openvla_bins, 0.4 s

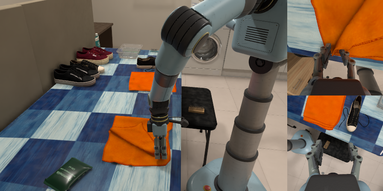R 325 -432 1489, -43 83 36, -27 -50 82, 75. L 69 230 862, 6 95 31, 12 -32 94, 27. Camera 1391, 1 -87 -49

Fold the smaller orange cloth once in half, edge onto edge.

128 128 128 128 128 128 183 129 130 118 115 129 126 72
